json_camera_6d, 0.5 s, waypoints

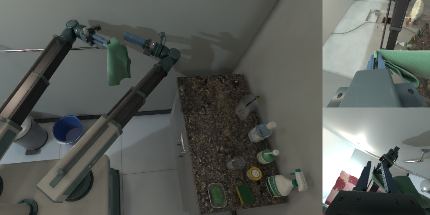R -162 -334 956, -91 -37 -18, -22 10 97, 31. L -248 -291 937, 80 45 -39, -5 70 71, 8. Camera 2075, 7 -44 -90
{"right": {"position": [-0.162, -0.334, 0.956], "rotation": [0.337, -0.926, 0.170, -0.225, 0.097, 0.970], "gripper": 0.031}, "left": {"position": [-0.248, -0.291, 0.937], "rotation": [-0.599, 0.548, -0.584, -0.047, 0.703, 0.709], "gripper": 0.008}}

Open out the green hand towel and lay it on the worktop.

{"right": {"position": [-0.200, -0.318, 0.943], "rotation": [0.313, -0.935, 0.168, -0.241, 0.093, 0.966], "gripper": 0.026}, "left": {"position": [-0.248, -0.292, 0.936], "rotation": [-0.599, 0.549, -0.583, -0.042, 0.705, 0.708], "gripper": 0.004}}
